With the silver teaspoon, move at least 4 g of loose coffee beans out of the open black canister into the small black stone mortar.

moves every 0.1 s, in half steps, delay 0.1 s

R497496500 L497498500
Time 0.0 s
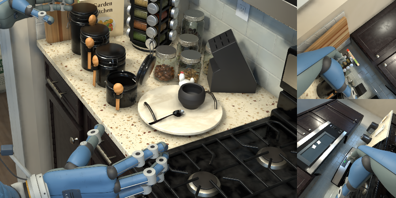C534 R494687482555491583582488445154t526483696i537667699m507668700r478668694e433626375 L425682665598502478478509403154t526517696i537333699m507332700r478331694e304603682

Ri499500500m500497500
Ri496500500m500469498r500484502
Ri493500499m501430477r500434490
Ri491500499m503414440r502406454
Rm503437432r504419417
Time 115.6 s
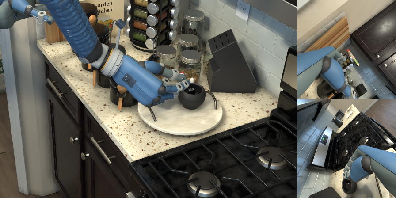C534 R534706588580528554541540418000t527565698i531587700m511572601r481569590e429596523 L425682666598502478478509403154t526517696i537333699m507332700r478331694e304603682

hold
R498498496
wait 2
R496496492506506502500
R494492488515510506500
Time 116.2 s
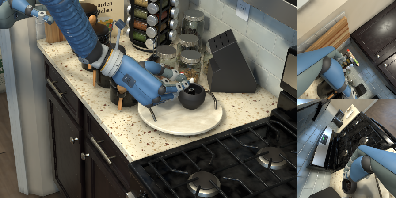C534 R534707588580528553541540418000t527565698i531587700m511572601r481569590e429596523 L425682665598502478478509403154t526517696i537333699m507332700r478331694e304603682

R490486483530520514500
R487480476542528520500
R486476471554534528500
R484476467560536533500
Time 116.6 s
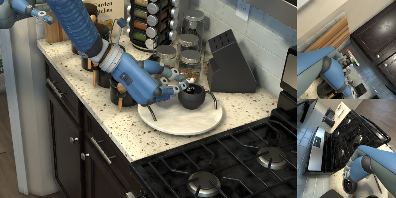C534 R532705585584526547525559423000t527565698i531587700m511572601r481569590e432592518 L425682665598502478478509403154t526517696i537333699m507332700r478331694e304603682

R479486463563536535500
R473496461563536535500
R464510457564538534500
R458520453564538534500
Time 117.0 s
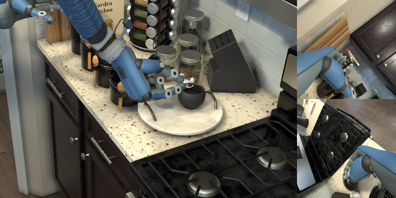C534 R529704579588527538497584446000t527565698i531587700m511572601r481569590e438586504 L425682665598502478478509403154t526517696i537333699m507332700r478331694e304603682

R452530454564540534500
R451536455564538534500
R449546464563538535500
R451552472563540535500e546532418
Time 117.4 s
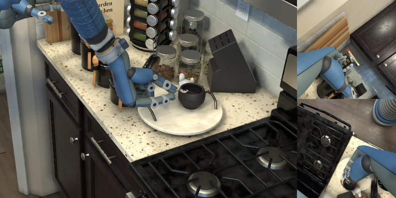C534 R521710571591531528473595482000t527565698i531587700m511572601r481569590e445584488 L425682665597502478478509403154t526517696i537333699m507332700r478331694e304603682

R449562481563540535500
R450568487563540535500
R451572490564538534500
R454574489563536532500
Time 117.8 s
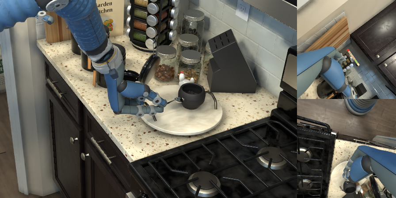C534 R514721569590540519456587523000t527565698i531587700m511572601r481569590e453591475 L425682666598502478478509403154t526517696i537333699m507332700r478331694e304603682

R457572492561532528500
R464566492555526522500
R473554493541518515500
R483542493530508506500
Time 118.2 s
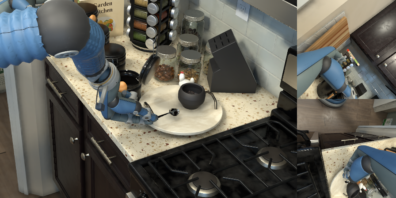C534 R508732568587547517453569555000t527565698i531587700m511572601r481569590e461609458 L425682665598502478478509403154t526517696i537333699m507332700r478331694e304603682

R491528496516502502500
R495518497
hold
hold
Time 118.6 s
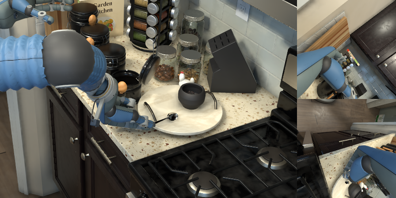C534 R507736568587546518453564561000t527565698i531587700m511572601r481569590e462617453 L425682665598502478478509403154t526517696i537333699m507332700r478331694e304603682

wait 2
R498498496
Rt503512496i501489496
Rt501504499i500496499
Rt500499500i500501500
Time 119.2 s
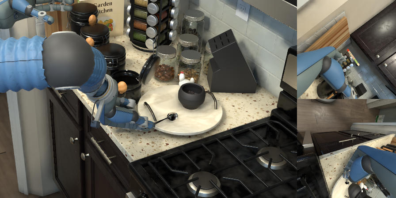C534 R507737568587546519453564560000t527565698i531587700m511572601r481569590e462617452 L425682665598502478478509403154t526517696i537333699m507332700r478331694e304603682

Rt500498500i500502500
Rt500497500i500503500
Rt501496500i500504500
Rt500489500i498510500m500497506r500497507
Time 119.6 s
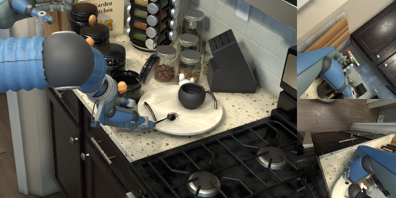C534 R507737568587546519453564560000t527562698i531590700m511572601r481569590e462617452 L425682665598502478478509403154t526517696i537333699m507332700r478331694e304603682

Rt500491500i498508500m500499506r501495510
Ri498505500m500498511r501497512
Rm500500506r501499509
Rt500499500r500500506
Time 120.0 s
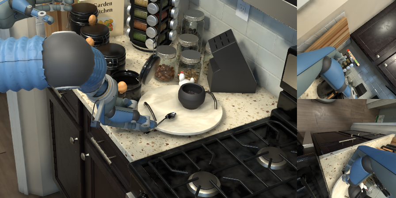C534 R507737568587546519453564560006t527553698i529599700m511570610r482565601e462617452 L425682665598502478478509403154t526517696i537333699m507332700r478331694e304603682

Rm500500504r500499504
hold
Rr500500501
R497498498m499500504
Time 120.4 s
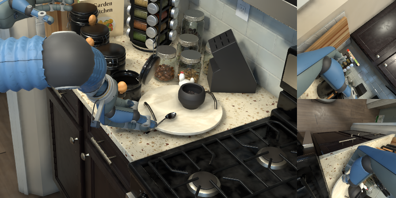C534 R507737568587546519453564560006t527552698i529598700m511570615r482564606e462617452 L425682665598502478478509403154t526517696i537333699m507332700r478331694e304603682

R494498498
R490498497m500500504
R481496496
R469494495
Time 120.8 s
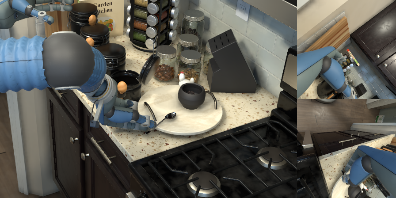C534 R506737568587546519453564560006t527552698i529598700m511569620r482565606e462617452 L425682665598502478478509403154t526517696i537333699m507332700r478331694e304603682

R458488490
R449478486498498503500
R441464476495496507500
R436448466492494511500e487428491
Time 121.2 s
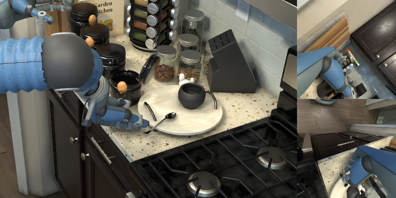C534 R498734567586547520451564559006t527552698i529598700m511570620r482565606e462615450 L425682665598502478478509403154t526517696i537333699m507332700r478331694e304603682

R435434454488492514500e479402488
R433420445486488517500e468378490
R438410439481484516500e458360487
R441404434480482518500e449358486
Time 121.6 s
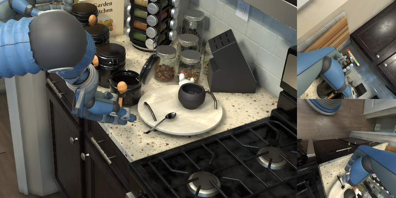C534 R487723559580555523442564551006t527552698i529598700m511570620r482565606e458599445 L425682665597501478478509403154t526517696i537333699m507332700r478331694e304603682

R448400431477482518500e449378471
R449398430476482520500e453404459
R452404436477482518500e463438452
R455412443478484517500
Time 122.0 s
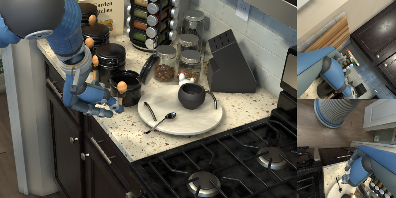C534 R478708549572565526431562536006t527552698i529598700m511570620r482565606e450581436 L425682665597501478478509403154t526517696i537333699m507332700r478331694e304603682

R464432455482488512500
R474450467486492510500
R485470480
hold
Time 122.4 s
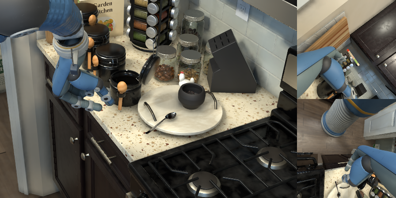C534 R472700543566571526425560526006t527552698i529598700m511570620r482565606e447579429 L425682665598502478478509403154t526517696i537333699m507332700r478331694e304603682

hold
hold
hold
hold
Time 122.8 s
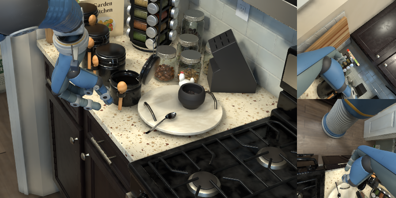C534 R472699543566571524425560526006t527552698i529598700m511570620r482565606e447578429 L425682665598502478478509403154t526517696i537333699m507332700r478331694e304603682

hold
R500496497
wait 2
Rt500492500i499507500
Rt500484500i498515500
Rt500477500i498520500
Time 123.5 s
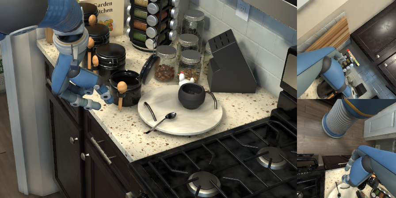C534 R473699543566571524425560526016t527545698i528605700m511570620r482565606e446578429 L425682665598502478478509403154t526517696i537333699m507332700r478331694e304603682

Rt500474500i499523500
Rt500473500i499527500
Rt500474500i499528500
Rt501478500i500525500
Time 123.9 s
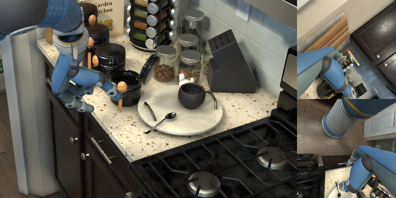C534 R473699543566571524425560526065t526513698i526637700m511570620r482565606e446578429 L425682665598502478478509403154t526517696i537333699m507332700r478331694e304603682

Rt500479501i500526499
Rt501482500i501521498
Rt500487499
Rt500491498i500504499
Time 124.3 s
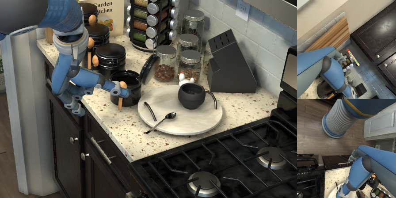C534 R473699543566571524425561526102t527488698i527663699m511570620r482565606e446578429 L425682665598502478478509403154t526517696i537333699m507332700r478331694e304603682

hold
hold
hold
Rt500499500
hold
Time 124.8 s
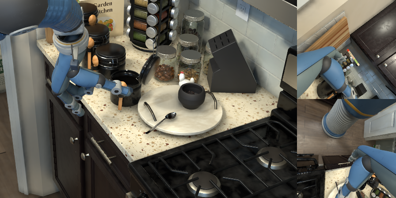C534 R473699543566571524425560526109t527483696i527665698m511570620r482565606e446578429 L425682665598502478478509403154t526517696i537333699m507332700r478331694e304603682

hold
hold
hold
hold
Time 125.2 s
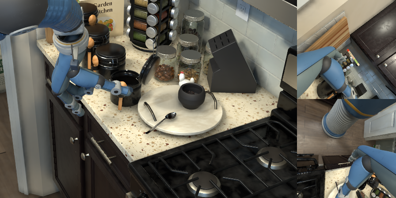C534 R473699543566571524425561526109t527482696i527665698m511570620r482565606e446578429 L425682665598502478478509403154t526517696i537333699m507332700r478331694e304603682

hold
hold
hold
hold
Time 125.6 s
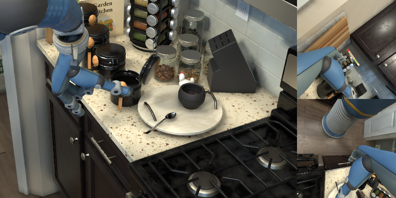C534 R473699543566571524425561526109t527482696i527665698m511570620r482565606e446578429 L425682665598502478478509403154t526517696i537333699m507332700r478331694e304603682

done
